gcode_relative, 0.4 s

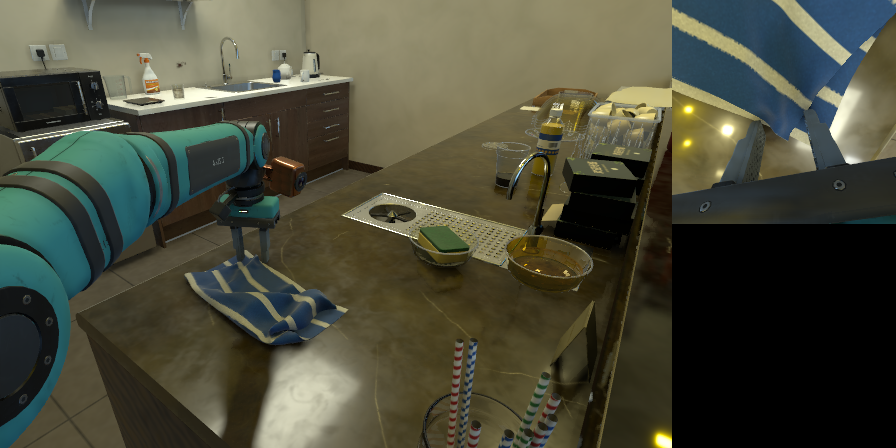R 739 422 16, 0 0 -100, -50 86 0, 40. Camera 286 -139 424, 71 55 -44, 61 -79 0

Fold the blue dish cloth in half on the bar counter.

G91 G1 X-0.2 Y0.4 Z0.3 A-0.2 B0.0 C0.0 S20.3
